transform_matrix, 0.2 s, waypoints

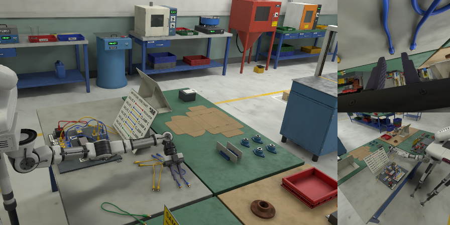R 954 -63 39, 4 -77 -64, 100 5 0, 28. Base. Camera 405 -1191 1003, 35 83 -43, 93 -36 5
matrix: -0.035 0.999 0.042 0.954 0.641 0.055 -0.766 -0.063 -0.767 0.000 -0.642 0.039; gripper: 0.028
base: 0.000 0.000 0.000

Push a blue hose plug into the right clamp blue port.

matrix: -0.019 1.000 0.022 0.953 0.642 0.029 -0.767 -0.088 -0.767 0.000 -0.642 0.019; gripper: 0.024
base: -0.001 0.000 0.000
